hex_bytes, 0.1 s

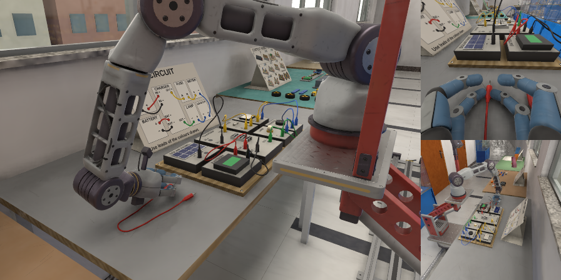R -118 424 747, 46 41 79, 87 -1 -50, 22, tips 18 -20 131, 18 18 128, -18 5 142, -18 -16 146. Base. Camera 451, 0 37 93, 100 1 0

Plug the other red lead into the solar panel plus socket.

8517F27F481E7ED7FBD30800800800800800800800800800800800800800800800
